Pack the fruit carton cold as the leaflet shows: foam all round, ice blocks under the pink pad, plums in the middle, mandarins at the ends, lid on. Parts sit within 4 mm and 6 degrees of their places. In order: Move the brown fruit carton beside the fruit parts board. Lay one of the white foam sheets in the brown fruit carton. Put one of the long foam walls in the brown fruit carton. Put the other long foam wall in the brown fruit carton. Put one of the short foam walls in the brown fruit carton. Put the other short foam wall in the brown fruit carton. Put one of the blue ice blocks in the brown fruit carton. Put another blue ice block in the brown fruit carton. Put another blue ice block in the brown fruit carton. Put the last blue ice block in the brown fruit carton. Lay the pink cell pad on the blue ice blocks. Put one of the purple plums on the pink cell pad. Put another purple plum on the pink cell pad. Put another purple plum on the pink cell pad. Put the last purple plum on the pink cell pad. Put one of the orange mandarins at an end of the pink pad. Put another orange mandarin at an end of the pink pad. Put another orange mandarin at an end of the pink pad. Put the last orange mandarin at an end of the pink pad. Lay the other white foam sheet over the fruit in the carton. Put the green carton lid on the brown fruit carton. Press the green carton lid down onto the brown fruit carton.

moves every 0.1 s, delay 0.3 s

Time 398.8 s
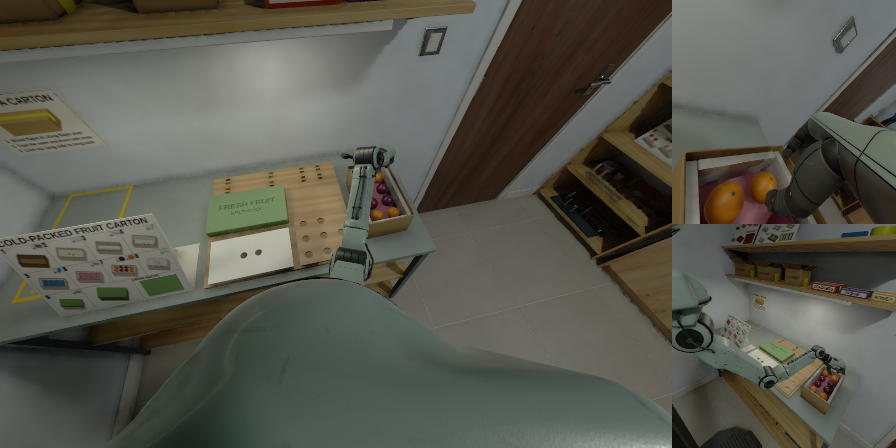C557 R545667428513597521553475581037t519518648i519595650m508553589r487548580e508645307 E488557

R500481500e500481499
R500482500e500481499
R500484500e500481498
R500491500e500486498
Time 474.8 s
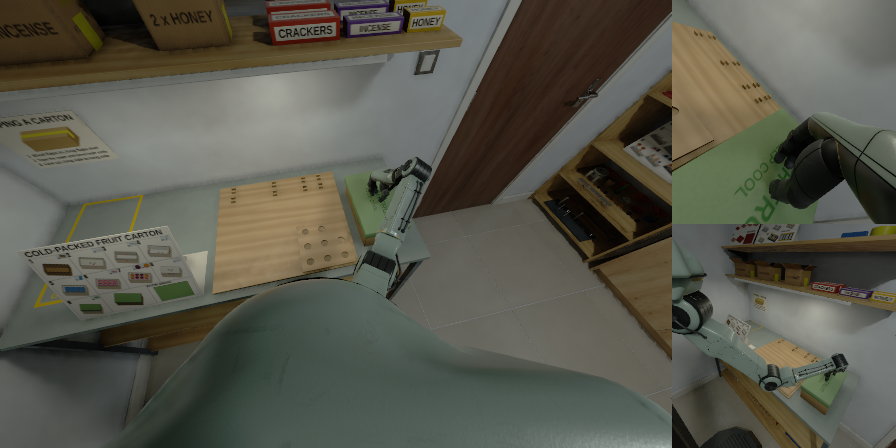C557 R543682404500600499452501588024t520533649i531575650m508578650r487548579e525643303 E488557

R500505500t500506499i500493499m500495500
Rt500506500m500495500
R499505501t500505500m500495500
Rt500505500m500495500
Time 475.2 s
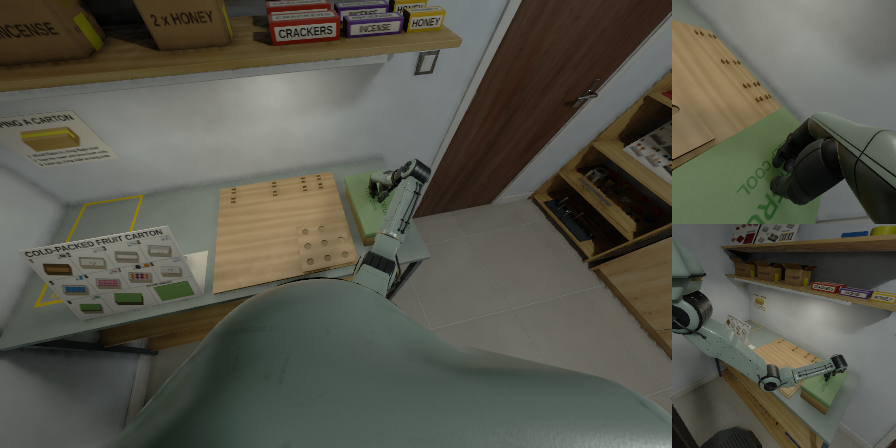C557 R544683404500600499452501588012t520537649i531566650m508572650r487548579e525643303 E488557

Rt500508499m500495500
Rt500508499
R499506501t500509499
R499507501t500508499i500501500
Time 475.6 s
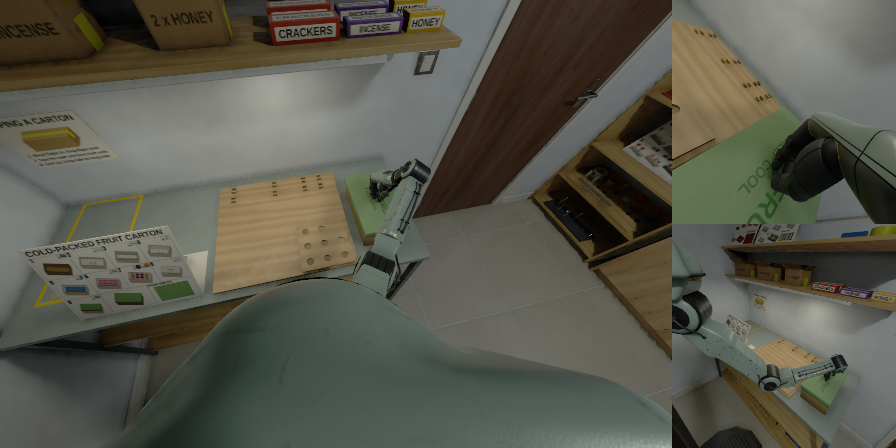C557 R544683404500600499452501588004t520540649i531562650m508565650r487548579e525643304 E488557

R499508501t501512496i499496499m499495498r500500499
R499510501t502521492i498491497m499491496r500500496
R499511501t503528488i497488495m499489494
Rt503525490r500500496
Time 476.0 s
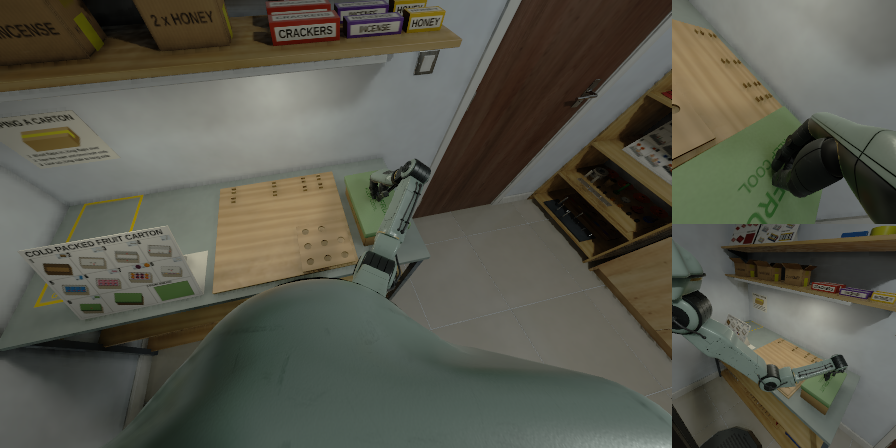C557 R544683404500600499452501588000t520544650i531562650m508562650r487548579e525643304 E488557

R498510501i497491496r500500497
Rr500500497
Rr500501497
R498509501r500501497
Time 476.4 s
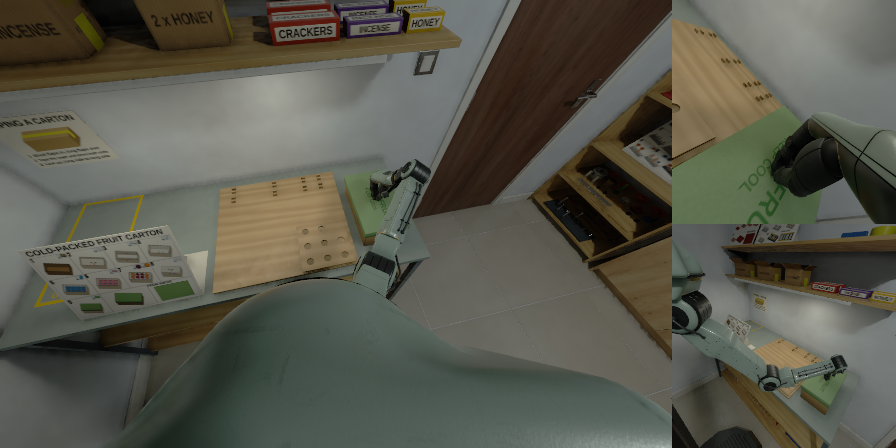C557 R544684404500600499452501588000t520549648i531559649m508558648r487548575e525643304 E488557

R498505501r500501497
R499499501r500501497
R499490501r500501497
R499481500r500501498
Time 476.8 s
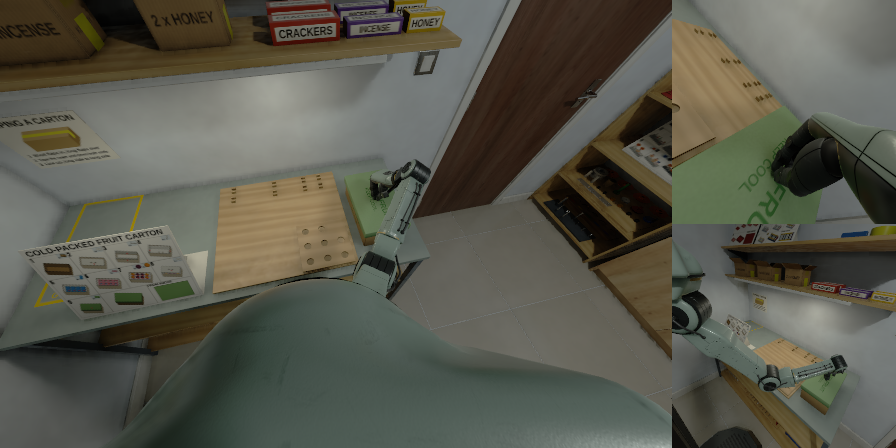C557 R544684404500600499452501588000t520550648i530559649m508558648r487549572e525643304 E488557

R499481499r500502499
R500487499
R500494500
hold
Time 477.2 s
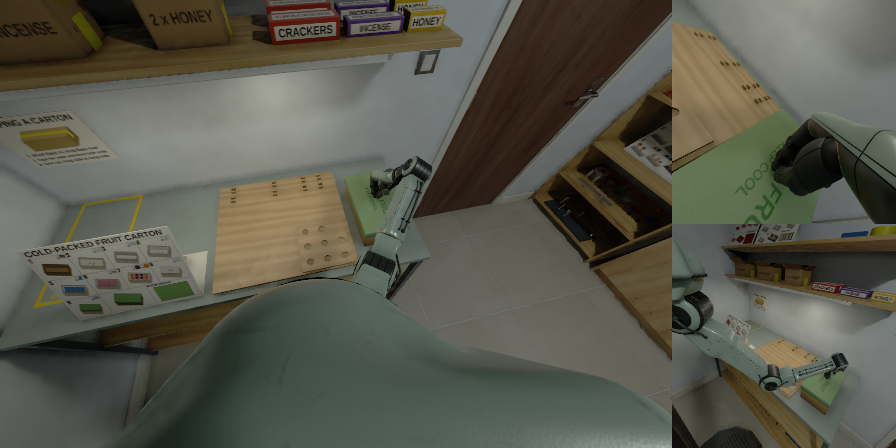C557 R543679403500600499452501588000t520550648i530560649m509558648r487551568e525643303 E488557

hold
hold
R498496498t502521491i498491496m499493496
R496491496t500503499i501507502m501509502r500498502
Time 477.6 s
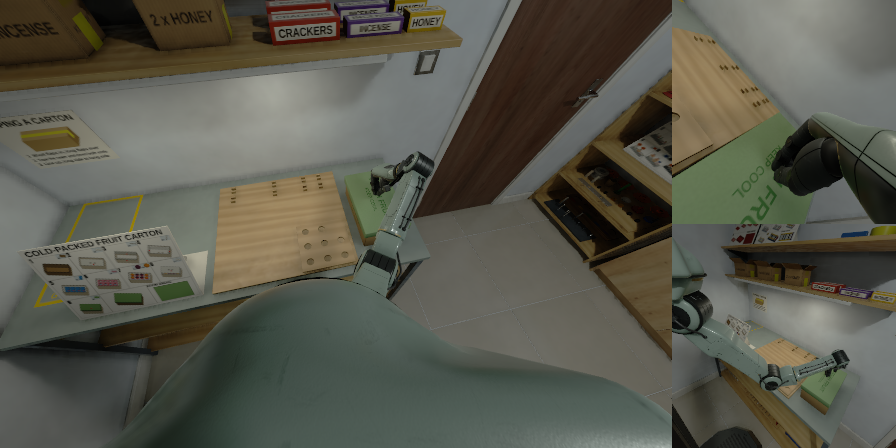C557 R543676403500600499452501588000t520550648i530560649m509558648r487552568e525642304 E488557

R493485494500501500500t499465505i504538506m501541506r500497508
R490480492501502501500t499446503i503557502m500560503r500498507
R483477488501503501500t500441499i502553498m499553500r500497508
R476478484501503501500t500464495i496531494m498529496r500499506
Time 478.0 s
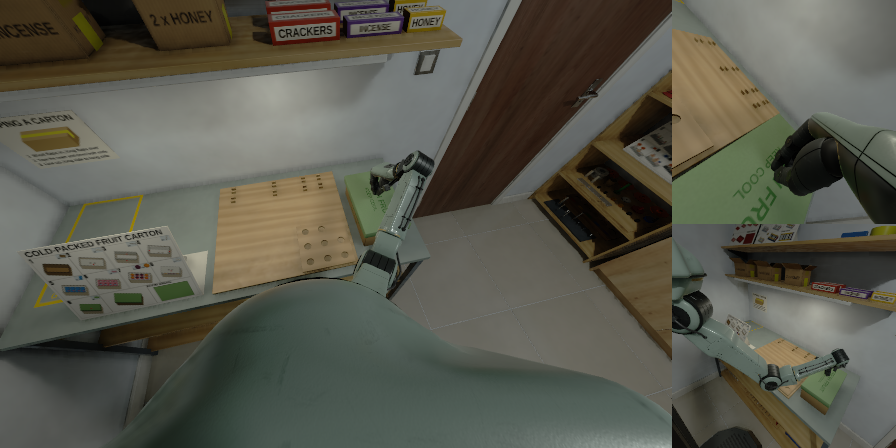C557 R542674403500600499452501588000t520551648i531561650m509560649r487552568e525642303 E488557

R468486478502504501500i496513496m499512497
R463494474502505501500
R461498471502505501500
R459499471502505501500
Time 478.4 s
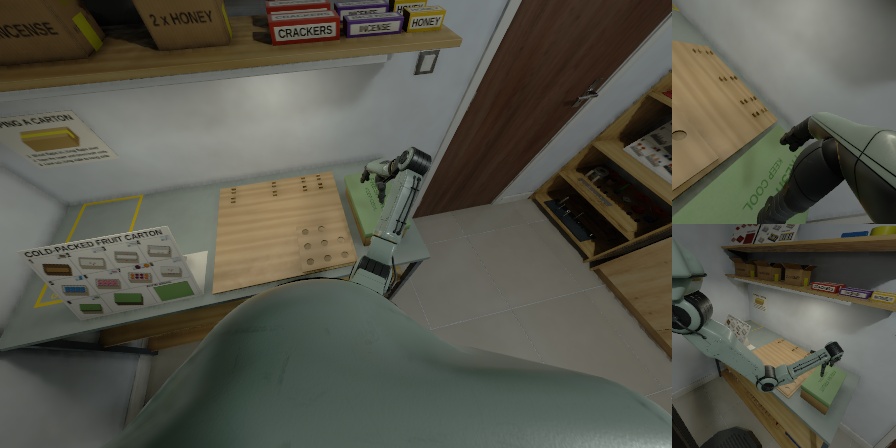C557 R535665397499600501456498590109t520492649i533619651m509621652r487548578e521646300 E488557

R458499471502506502500
R458498471502506502500
R458498470501505501500
R460498470501505501500
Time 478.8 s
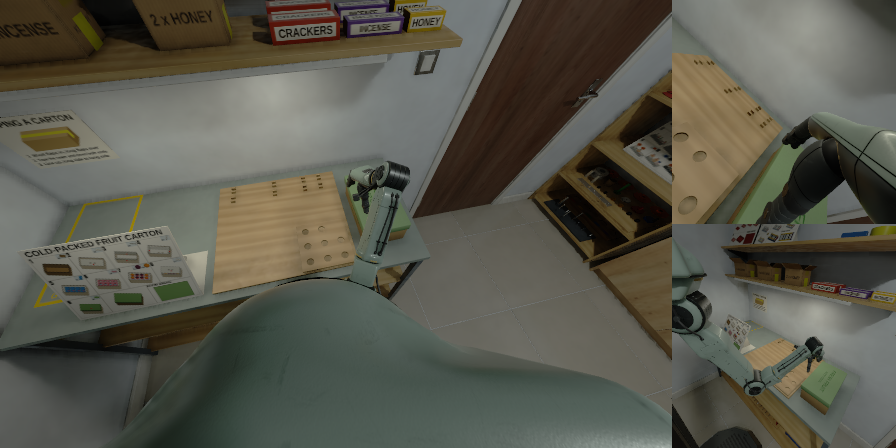C557 R518663386499600506463494593115t519487648i530621651m508626650r487548580e511656287 E488557

R464498472502504502500
R468498476502504502500
R473499481501503501500
R479500486501502501500
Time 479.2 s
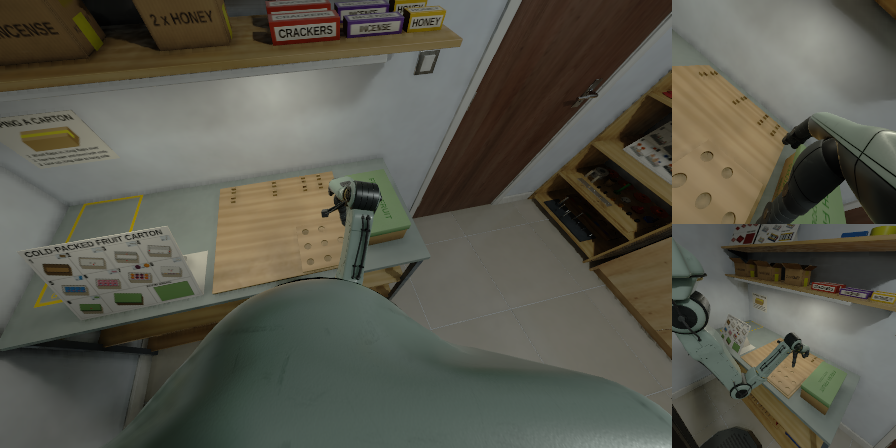C557 R500661373498600510472490596115t519487648i530621651m508626650r487548580e502662272 E488557

R485501491500502501500
R490501494
R495501497500500500500
hold
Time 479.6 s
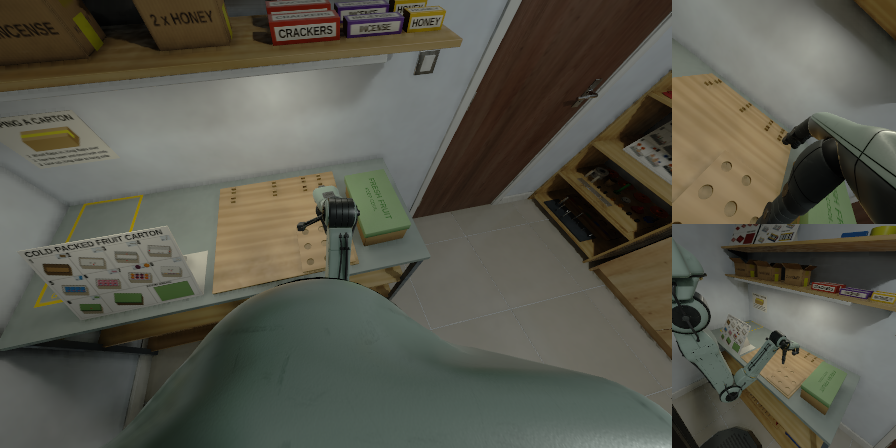C557 R488661364497599513477487597115t519487648i530621651m508626650r487548580e497664262 E488557

R500500500
hold
hold
hold
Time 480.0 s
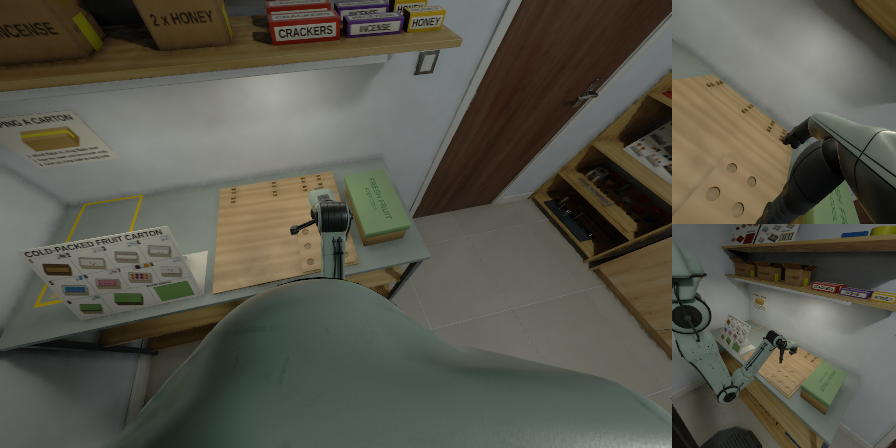C557 R485661362497599513479487597115t519487648i530621651m508626650r487548580e497665260 E488557

hold
hold
hold
hold
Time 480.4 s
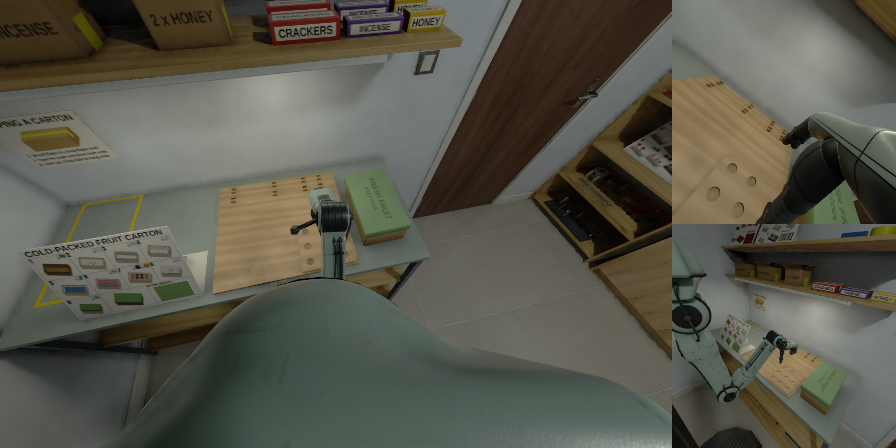C557 R485661362497599513478487597115t519487648i530621651m508626650r487548580e497665260 E488557

hold
hold
hold
hold
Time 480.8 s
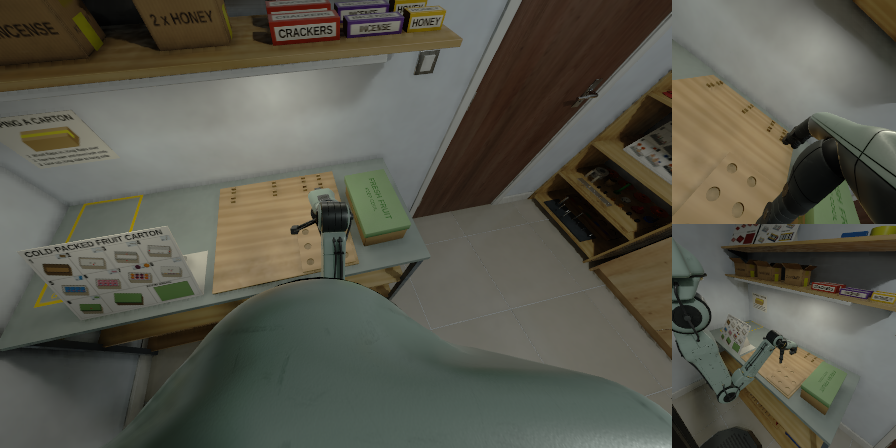C557 R485661362497599513478487597115t519487648i530621651m508626650r487548580e497665260 E488557

done
